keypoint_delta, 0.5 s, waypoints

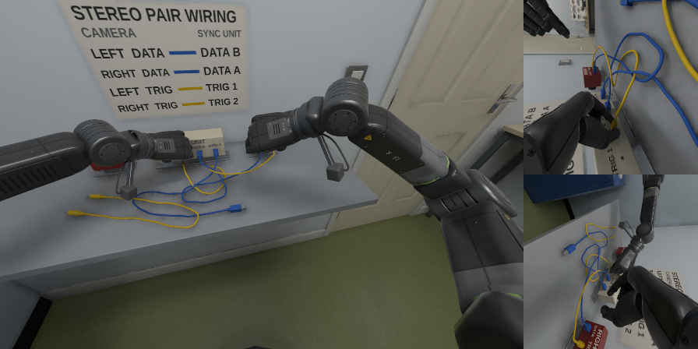R 4 263 398, -17 71 68, -97 0 -25, 10, tips 15 29 124, 15 65 125, 6 44 74, -10 40 66, -22 39 60. L -232 341 470, -19 67 72, -97 0 -25, 3, tips 16 -34 124, 16 -58 126, 6 -45 62, -10 -42 56, -22 -41 51. Base. Camera 396, 2 66 76, 100 -3 0

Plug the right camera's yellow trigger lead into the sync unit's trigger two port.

R500501499500498502500498502t500500500i500500500m500500500r500500500l500500500 L501499498491499500507499504t499506500i499493499m500502505r500502505l501501503 B500501500
